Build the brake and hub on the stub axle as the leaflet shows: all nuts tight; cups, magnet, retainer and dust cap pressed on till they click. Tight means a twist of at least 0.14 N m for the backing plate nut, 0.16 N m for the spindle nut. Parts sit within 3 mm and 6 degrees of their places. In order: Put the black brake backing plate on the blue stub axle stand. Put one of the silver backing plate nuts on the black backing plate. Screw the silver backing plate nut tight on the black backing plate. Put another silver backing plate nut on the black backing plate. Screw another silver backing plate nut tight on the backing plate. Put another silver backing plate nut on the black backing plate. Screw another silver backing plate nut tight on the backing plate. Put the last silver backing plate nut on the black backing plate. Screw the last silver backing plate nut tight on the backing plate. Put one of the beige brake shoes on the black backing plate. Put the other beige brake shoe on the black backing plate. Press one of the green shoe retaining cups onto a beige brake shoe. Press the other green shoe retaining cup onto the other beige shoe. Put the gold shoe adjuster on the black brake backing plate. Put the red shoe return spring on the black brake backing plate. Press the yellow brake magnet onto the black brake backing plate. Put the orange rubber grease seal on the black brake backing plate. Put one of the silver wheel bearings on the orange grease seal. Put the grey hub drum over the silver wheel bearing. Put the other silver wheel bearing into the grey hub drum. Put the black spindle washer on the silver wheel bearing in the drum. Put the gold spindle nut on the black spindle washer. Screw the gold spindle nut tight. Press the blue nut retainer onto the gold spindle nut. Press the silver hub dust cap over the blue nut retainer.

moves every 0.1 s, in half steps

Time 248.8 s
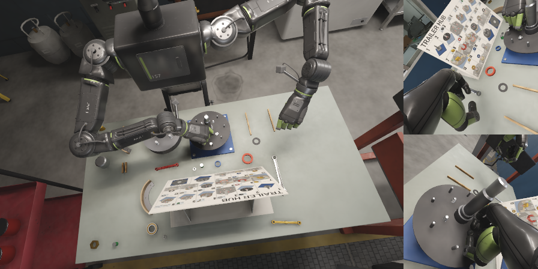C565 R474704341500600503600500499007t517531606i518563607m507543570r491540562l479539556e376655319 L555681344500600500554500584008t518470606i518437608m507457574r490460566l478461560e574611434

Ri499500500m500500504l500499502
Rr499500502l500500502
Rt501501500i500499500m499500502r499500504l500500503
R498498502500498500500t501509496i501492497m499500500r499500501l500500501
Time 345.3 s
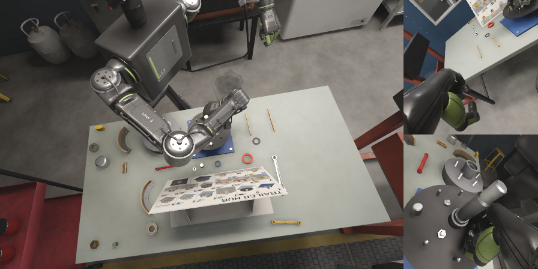C565 R487704358500600497401500516006t517531607i519563607m506543569r490540561l479541555e464637304 L550682448500600500472500596008t518470606i518437608m507457574r490460566l478461560e494611522

R496500498497408499500
R496498498497442499500
R497498499
R499498498500498500500
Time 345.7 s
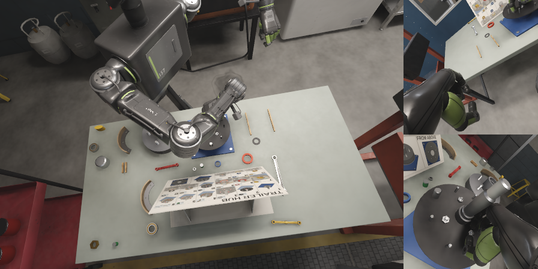C565 R487704358501600497402500481006t517532606i519563607m506543569r490540561l479541555e469636311 L550681448500600500472500596008t518470606i518437608m507457574r490460566l478461560e494610522

hold
Rt500503500i499497501m500500506r500500505l500498504
R497498499500498500500t501506498i500496499m500500504r500500504
R496500501500504500500t500503500i500497501m500501504r500500504
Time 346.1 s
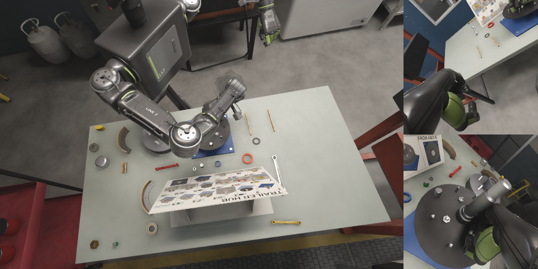C565 R487704358500600497402500481002t518534606i518560607m506543573r490540565l478539559e469636311 L550681448500600500472500596008t518470606i518437608m507457574r490460566l478461560e494611522

R496498501500540500500t501506497i501495498m500501500r500501500e487504485
R496498501500580500500t501513493i502490494m500500497r500500497l501501498
R497498499500600500500t501511494i501492495e455510451
R497498499503604501500t501511495i502491495m500500497r500500497l501501497
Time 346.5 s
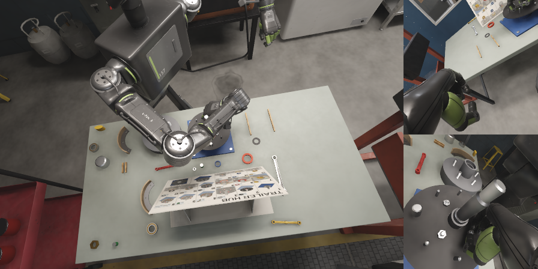C565 R487704358499600497407500537001t518535606i518559607m506543571r490540563l479539557e464637304 L550682448500600500472500596008t518470606i518437608m507457574r490460566l478461560e494611522

R496498501503604501500t501510496i502492496m500500497r500500497l501500498e437506443
R496496501503598501500t500507497i501494497r500500498
R496496501501560502500t500502499i500498499m500500501r500500501l500500501
R496498501500512500500t500499500i499502500
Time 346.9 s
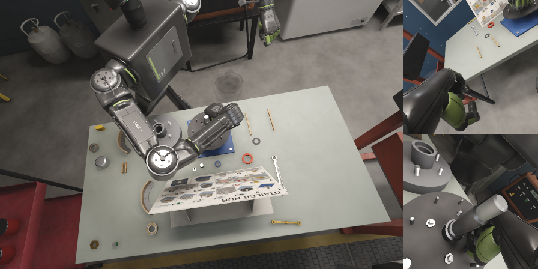C565 R487704358497600498440500580001t517535606i519559607m506543569r490540562l479540556e452638294 L550681448500600500472500596008t518470606i518437608m507457574r490460566l478461560e494611522

R497500502499462498500t501497500i499504500
R497500502499422498500t501497500e556494544
R496500501500402500500
R496500498500398500500
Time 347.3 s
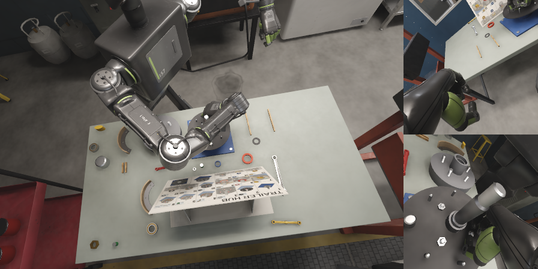C565 R487704358499600497406500535006t518532606i518563607m506544570r490540562l479540557e461638302 L550681448500600500472500596008t518470606i518437608m507457574r490460566l478461560e494611522

R496500498499400498500e554484555
R496498498499406498500t499500500i500497500m500500504r500500504l500499503
R496498498499440498500t500505498i501495498m500500503r500500503l500500502
R497498499498482501500t501513494i502489494m500500499r500501500l500500499
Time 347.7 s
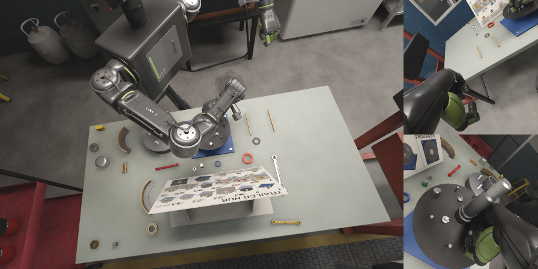C565 R487704358501600497402500481003t518533606i518559606m507543573r490540565l479539559e469635310 L550681448500600500472500596008t518470606i518437608m507457574r490460566l478461560e494611522

R499498498498536501500t502520490i503484491m500500497r500500497l501500497
R497498499500580500500t502517491i503488493m500500497r500500497l501501497
R497498499500602500500t502514493i502490495m500500497r500500497l501501498e456512453
R497498499501606502500t501513493i501490495m500500497r500500497l500500498
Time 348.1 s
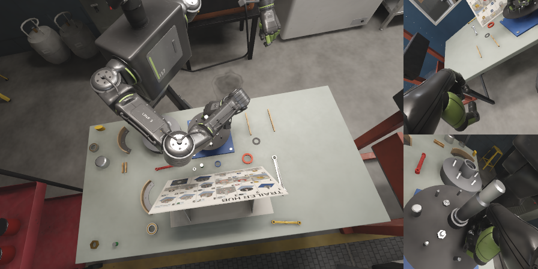C565 R487704358499600497407500538001t518535606i519559607m507544569r490541561l479540555e464637304 L550681448500600500472500596008t518470606i518437608m507457574r490460566l478461560e494611522

R497498499503604501500t501511494i501491495m500500497l500500498e439506445
R496498501502596499500t501507496i501494497r500500498
R496498501500560500500t500503499i501498499m500500501r500500501l500501500
R496498501501514502500t500499500i500501500m500500502l500500501
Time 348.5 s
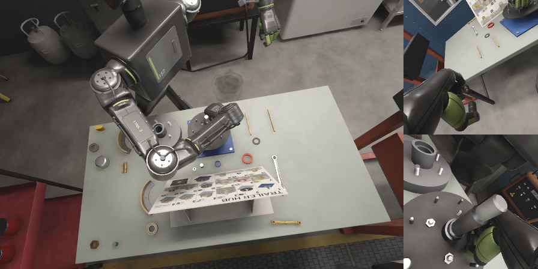C565 R487704358497600498440500580001t517535606i519559607m507543567r490540560l479540554e452638294 L550681448500600500472500596008t518470606i518437608m507457574r490460566l478461560e494611522

R496500501500462500500t501497500i500503500
R496500501501422497500t501497500e556494544
R497500502499402498500
R497500499499398498500i500501500
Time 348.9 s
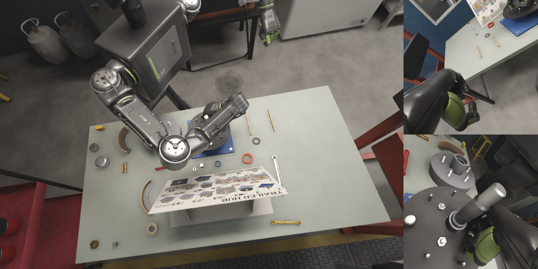C565 R487704358499600497406500535005t518532606i519562607m507544568r490540561l479540555e461638302 L550681448500600500472500596008t518470606i518437608m507457574r490460566l478461560e494611522

R496500498499400498500t500499500m500500501r500500501l501500501e554486555
R496498498499408498500t499500500i499500501m500500506r500500505l500499505
R496498498498440501500t500506498i499496499m500500505r500500504l500499504
R497498499498482501500t501513494i501489495m500500501r500501500l500500501
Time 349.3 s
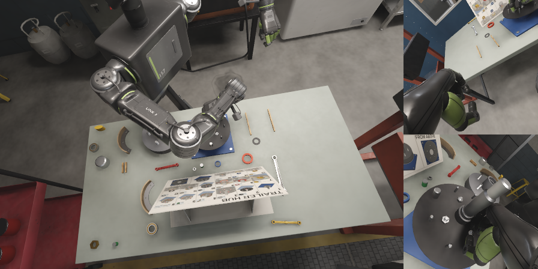C565 R487704358500600497402500481003t517533606i518560607m507543573r490540565l479539559e469635310 L550681448500600500472500596008t518470606i518437608m507457574r490460566l478461560e494611522

R499498498500536500500t502520490i503483490m500500497r500500497l501500497
R497498499500582500500t502518490i503487492l501501497e469512465
R497498499500602500500t502514493i502489494m500500497r499500497l501501498
R496498501500604500500t502512494i502491495m500500497r499500497l500500498e444512446
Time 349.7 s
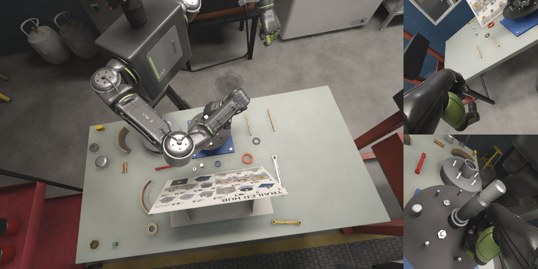C565 R487704358499600497407500538001t517535606i519559607m507543569r490541561l479540555e463637304 L550681448500600500472500596008t518470606i518437608m507457574r490460566l478461560e494611522

R496498501501604502500t502510494i502492495m500500497l500500498
R497498499503598501500t501507496i500494497r500500498e436504449
R496498501503560501500t500502499i500498499m500500501r500500501l500500501
R496498501502514499500t500499500i500501500m500500502
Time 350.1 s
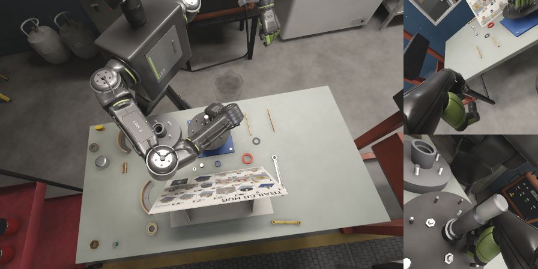C565 R487704358498600498440500580001t517535606i519559607m507543568r490540560l478540554e452638294 L549681448500600500472500596008t518470606i518437608m507457574r490460566l478461560e494611522

R496498501500462500500t500497500i500503500
R496500501499422498500
R497500502499402498500t500498501e567490556
R497500499499398498500t500499500i499502500m500500502r500500502l501500502
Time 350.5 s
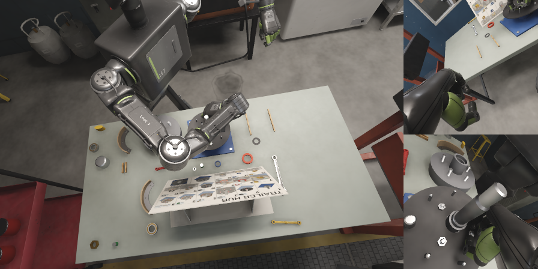C565 R487704358499600497406500535005t517532606i518562607m507543569r490540561l478540555e461638301 L550681448500600500472500596008t518470606i518437608m507457574r490460566l478461560e494611522

R496500498497398499500t500499500i500501500
R496500498497406499500e545484549
R496498498500442500500
R497496499500480500500
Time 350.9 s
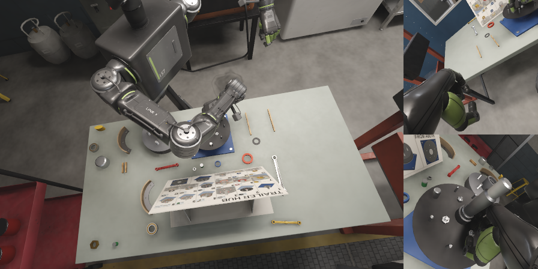C565 R487704358500600498402500482007t517531606i518563607m507543571r490540563l479540557e469635310 L550681448500600500472500596008t518470606i518437608m507457574r490460566l478461560e494611522

Rm500500502r500500501l500500501
Rr500500502
Ri499501500m500500502r500500502l500500502
Rt500499500m500500502r500500502
Rt501502499i500498500l500499501
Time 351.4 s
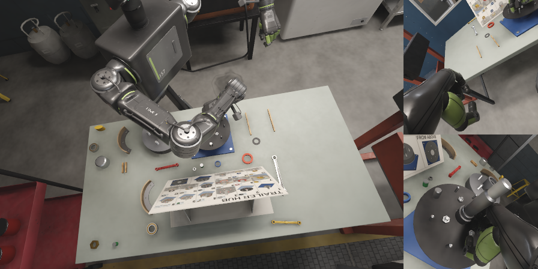C565 R487704358500600497402500482007t517531606i518564607m507543573r490540565l479540559e469635311 L550681448500600500472500596008t518470606i518437608m507457574r490460566l478461560e494611522

R497500499500498500500t502511496i502490496m500500499r500500499l500500499
R497498499500518500500t500503499i500498499m499500500r500500501l501500500
R497498499500562500500t501508497i501494497m500500498r500500498l501500499
R497498499500592500500t501508497m500500497r500500497l500500498e462512458
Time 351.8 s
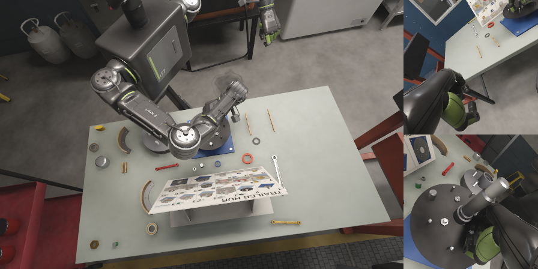C565 R487704358500600497400500501002t518534605i518559606m506543573r490540565l479539559e467637308 L550681448500600500472500596008t518470606i518437608m507457574r490460566l478461560e494611522

R496498498501602502500t501508497i501494498
R494498499503604501500t501509496i502492497m500500497r500500497l500500498
R496498501502604499500t501510495i502491496m500500497r500501497l501501498e433506444
R496498501500578500500t501505498i501496498m500500499r500500499l500500499
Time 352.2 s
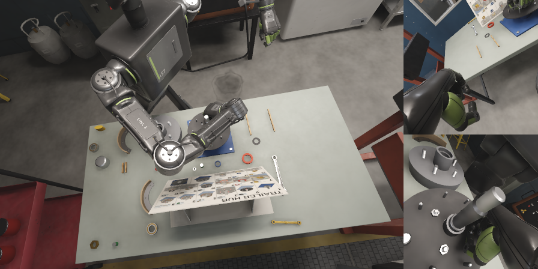C565 R487704358498600497429501570001t517535606i519559607m506543569r490540561l479540556e455639296 L550681448500600500472500596008t518470606i518437608m507457574r490460566l478461560e494611522

R496498501501536502500t501500500i499500500m500500502r500500502l500500501
R496500501502486499500t501498500i499503499r500500502
R496500501502440499500r500500501
R497500502500410500500t500498500e564492551
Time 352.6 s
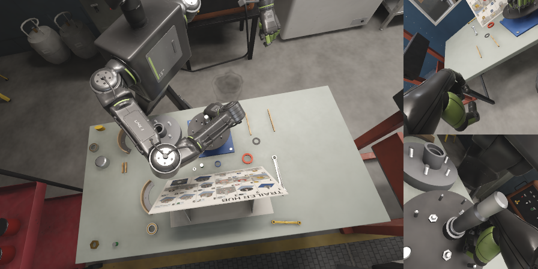C565 R487704358498600498425500567004t518533606i518561606m506543571r490540563l478540557e456639297 L550681448500600500472500596008t518470606i518437608m507457574r490460566l478461560e494611522

R498500501499400498500
R496500498499398498500
R495498496499398498500e550484553
R496498498497420499500t500502500i499500501m500500503r500500503l501499503
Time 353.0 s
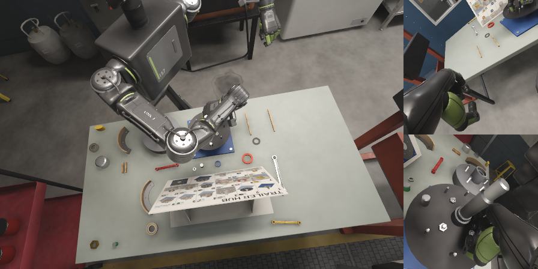C565 R487704358500600498400500498005t517532606i518562606m506543571r490540563l478540557e467637308 L550681448500600500472500596008t518470606i518437608m507457574r490460566l478461560e494611522

R497498499497458499500t500505499i500497500m500500501r500500502l501500501
R497498499500510500500t500504499i500498500r500501500
R497500499500562500500m500500499
R496500498500594500500t500503499i500499500l500500499e463514460
